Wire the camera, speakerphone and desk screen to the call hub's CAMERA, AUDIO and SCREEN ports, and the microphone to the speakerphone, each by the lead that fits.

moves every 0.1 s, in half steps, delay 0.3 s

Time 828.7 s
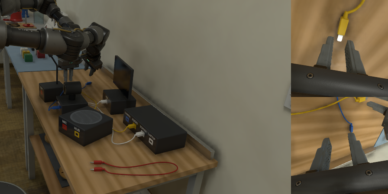C522 R441625618479581555428449547031e436566523 L406655655499600500430500429022e364551684

hold
hold
hold
R500500500
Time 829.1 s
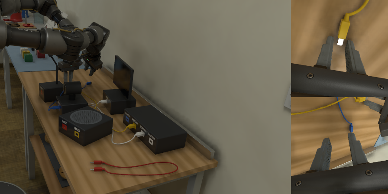C522 R441625618479581555428449547031e436566523 L406657655500600500430500429022e365553683

hold
L500498498
hold
L500498500500502500500
hold
L498500500500500500478
L498500500
L498498502
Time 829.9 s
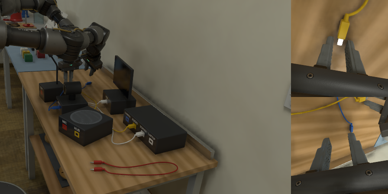C522 R441625618479581555428449547031e436566523 L406657655500600500430500429022e365553684

hold
L500500500
hold
hold
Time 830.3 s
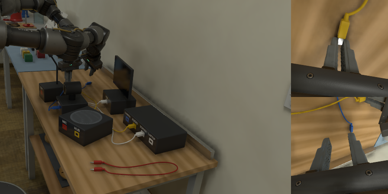C522 R441625618479581555428449547031e436566523 L406657655500600500430500429007e365553684

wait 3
R500498498 L500480500500498500500
R499498496 L500464500498492498500
L503458496495468495500
L504464493491442492500
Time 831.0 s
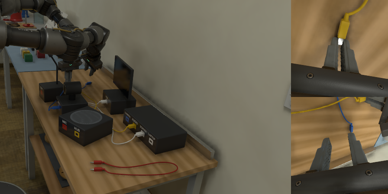C522 R441625618479581555428449547031e436566523 L406657655500600500430500429007e365553684

L507470485488426489500
L511476478486420489500
Re502500500 L513480476484418491500e474498507
L515480476479418492500e474498507
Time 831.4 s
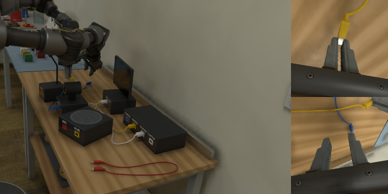C522 R441624618479581555428449547031e437567522 L406648654505600496453499412007e360550686

L515480476477416493500e472502509
L516482479474416495500e474504507
L518486481472418497500e476506506
L522488482470418498500
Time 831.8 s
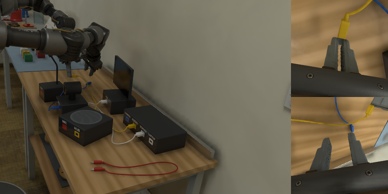C522 R441624618479581555428449547031e437567522 L409644649516598489511488401007e353550688

L524490482467420500500
L524490484467420500500
L519488485465420501500
L519488485463422503500
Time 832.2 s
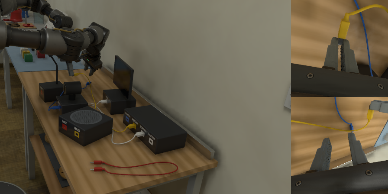C522 R441624618479581555428449547031e437567522 L413641645526595482564469430007e348551689

L517488485460424504500
L518488483458426506500e483502503
L518486483454426507500
L519484485453426509500
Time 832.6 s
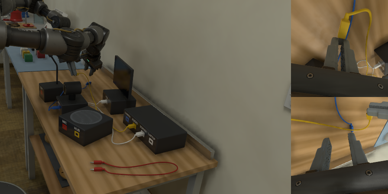C522 R441624618479581555428449547031e437567522 L418639642537590476590459485007e344553689

L517484487451428511500
L519484487449430510500
L521486488447432512500
L523490488446434514500
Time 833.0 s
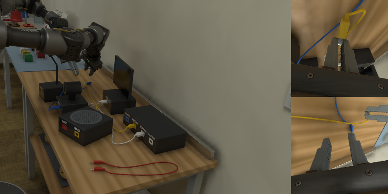C522 R441624618479581555428449547031e437567522 L422636639546583470584470546007e340554690

L525492489444436513500
L523494486442438515500
L525496487440440517500e504508499
L527496489439442519500
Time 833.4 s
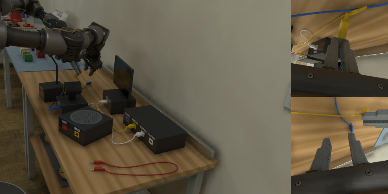C522 R441624618479581555428449547031e437567522 L426634636555575464551503586007e338557690

L529498489439444519500
L527502487437446520500
L529502489435448520500
L529502489437452520500
